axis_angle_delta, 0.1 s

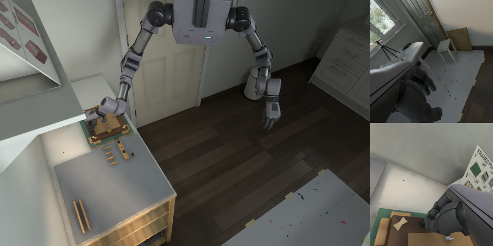R 351 -602 71, 1 -11 -99, -1 -99 11, 0, tips 13 42 125, 21 49 125, 5 44 70, -11 41 61, -27 38 56. L 402 401 202, 1 -1 -100, -100 1 -1, 34, tips 15 -23 124, 23 -71 125, 5 -71 125, -11 -40 66, -27 -38 60. Base. Camera 1274 -169 1142, -67 9 -73, 4 100 8

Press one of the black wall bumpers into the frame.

right position: 0.0 0.0 1.3; rotation: 0.39 0.86 -0.34 0.1; gripper: 0.1; thumb: 0.2 -0.3 -0.1; index: 0.0 0.4 -0.1; middle: 0.0 0.0 0.3; ring: 0.0 -0.1 0.3; little: 0.0 0.0 0.3
left position: 0.0 0.0 0.0; gripper: 3.4; thumb: 0.0 0.0 0.0; index: 0.0 0.0 0.0; middle: 0.0 0.0 -0.1; ring: 0.0 0.0 0.0; little: 0.0 0.0 -0.1
base: 0.0 0.0 0.0
